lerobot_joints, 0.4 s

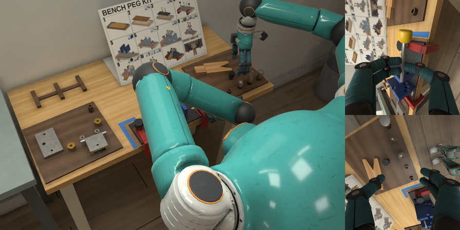R joints 77 68 -56 92 87 -92 -118, 514 -308 142, -1 -1 -100, -93 38 0, 76, tips 0 -47 146, 12 46 147, -12 46 147. L joints 108 11 -104 107 -144 90 -49, 445 -104 96, 80 -6 -59, -60 0 -80, 2, tips 0 11 129, 12 -9 130, -12 -9 130. Torso joints 460. Base. Camera -147 424 934, 54 -37 -75, -53 -85 3
{"right_j1.pos": 76.8, "right_j2.pos": 68.5, "right_j3.pos": -56.4, "right_j4.pos": 92.0, "right_j5.pos": 86.8, "right_j6.pos": -92.2, "right_j7.pos": -118.0, "right_grip.pos": 60, "right_thumb_x.pos": 0.0, "right_thumb_y.pos": -47.3, "right_thumb_z.pos": 145.8, "right_index_x.pos": 11.5, "right_index_y.pos": 45.9, "right_index_z.pos": 146.6, "right_middle_x.pos": -11.5, "right_middle_y.pos": 45.8, "right_middle_z.pos": 146.9, "left_j1.pos": 108.3, "left_j2.pos": 10.5, "left_j3.pos": -104.3, "left_j4.pos": 106.7, "left_j5.pos": -144.4, "left_j6.pos": 90.2, "left_j7.pos": -48.6, "left_grip.pos": 2, "left_thumb_x.pos": 0.0, "left_thumb_y.pos": 10.5, "left_thumb_z.pos": 129.1, "left_index_x.pos": 11.5, "left_index_y.pos": -9.1, "left_index_z.pos": 129.7, "left_middle_x.pos": -11.5, "left_middle_y.pos": -8.5, "left_middle_z.pos": 130.0, "t1.pos": 460.2, "forward.pos": 0.0, "left.pos": 0.0, "turn_left.pos": 0.0}

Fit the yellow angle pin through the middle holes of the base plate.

{"right_j1.pos": 76.6, "right_j2.pos": 68.5, "right_j3.pos": -56.4, "right_j4.pos": 92.0, "right_j5.pos": 86.8, "right_j6.pos": -92.1, "right_j7.pos": -118.1, "right_grip.pos": 61, "right_thumb_x.pos": 0.0, "right_thumb_y.pos": -46.9, "right_thumb_z.pos": 145.8, "right_index_x.pos": 11.5, "right_index_y.pos": 46.2, "right_index_z.pos": 146.6, "right_middle_x.pos": -11.5, "right_middle_y.pos": 45.8, "right_middle_z.pos": 146.9, "left_j1.pos": 108.1, "left_j2.pos": 4.4, "left_j3.pos": -111.3, "left_j4.pos": 98.4, "left_j5.pos": -145.5, "left_j6.pos": 88.9, "left_j7.pos": -45.1, "left_grip.pos": 0, "left_thumb_x.pos": 0.0, "left_thumb_y.pos": 2.2, "left_thumb_z.pos": 123.8, "left_index_x.pos": 11.5, "left_index_y.pos": -2.3, "left_index_z.pos": 125.8, "left_middle_x.pos": -11.5, "left_middle_y.pos": -1.3, "left_middle_z.pos": 126.2, "t1.pos": 460.7, "forward.pos": 0.2, "left.pos": 0.0, "turn_left.pos": 0.0}
